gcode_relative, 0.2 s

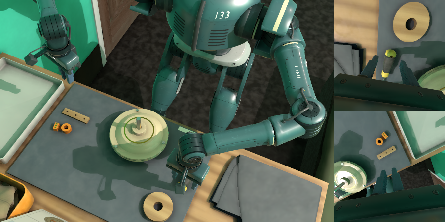R 404 -318 204, 1 1 -100, -28 -96 -1, 15. L 508 135 78, 0 -1 -100, -11 -99 1, 54. Base. Camera 938 228 1104, -51 -20 -83, -42 91 4

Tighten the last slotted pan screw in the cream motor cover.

T1 G91 G1 X-1.1 Y-41.4 Z-4.9 A0.2 B0.0 C7.9 S14.7
T2 G91 G1 X0.1 Y-0.2 Z-0.4
